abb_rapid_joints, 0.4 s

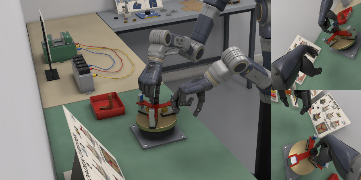R joints -18 37 -23 81 20 -78 -8, 497 111 1008, 0 0 -100, 64 77 0, 15, tips 14 26 125, 16 67 126, 6 45 70, -10 41 62, -21 41 56. L joints 82 11 -52 120 39 -85 -43, 431 296 1041, 25 6 -97, -89 42 -20, 46, tips 15 -16 125, 24 -77 125, 6 -77 125, -10 -40 66, -21 -39 59. Torso joints 704. Base. Camera 785 1346 1673, -15 -88 -44, -97 21 -8
T_ROB_R: MoveAbsJ [-17.5,37.0,-22.7,80.5,19.6,-78.0,-7.5], vmax, fine, tool0;
T_ROB_R: g_MoveTo 15.0;
T_ROB_R: Set_thumb [13.9,25.7,124.6];
T_ROB_R: Set_index [15.8,66.7,125.6];
T_ROB_R: Set_middle [6.4,44.6,70.2];
T_ROB_R: Set_ring [-10.3,41.4,62.2];
T_ROB_R: Set_little [-21.3,40.8,56.4];
T_ROB_L: MoveAbsJ [81.6,10.6,-52.1,120.4,39.3,-85.1,-42.8], vmax, fine, tool0;
T_ROB_L: g_MoveTo 46.4;
T_ROB_L: Set_thumb [15.0,-15.9,124.5];
T_ROB_L: Set_index [23.6,-77.2,125.2];
T_ROB_L: Set_middle [6.5,-77.4,125.1];
T_ROB_L: Set_ring [-9.6,-40.4,65.7];
T_ROB_L: Set_little [-21.0,-39.3,59.4];
Set_torso [704.2];
Set_base [0.0,0.0,0.0];

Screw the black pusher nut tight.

T_ROB_R: MoveAbsJ [-17.6,37.0,-22.7,80.6,19.6,-78.0,-7.4], vmax, fine, tool0;
T_ROB_R: g_MoveTo 21.5;
T_ROB_R: Set_thumb [8.2,21.5,124.1];
T_ROB_R: Set_index [21.1,70.8,125.6];
T_ROB_R: Set_middle [6.4,44.6,69.4];
T_ROB_R: Set_ring [-10.4,41.3,61.8];
T_ROB_R: Set_little [-21.3,40.8,56.0];
T_ROB_L: g_MoveTo 46.9;
T_ROB_L: Set_thumb [15.1,-16.6,124.5];
T_ROB_L: Set_index [23.3,-77.9,125.7];
T_ROB_L: Set_middle [6.0,-77.0,125.1];
T_ROB_L: Set_ring [-9.7,-40.9,65.2];
T_ROB_L: Set_little [-21.1,-39.3,59.2];
Set_base [0.0,-0.1,0.0];
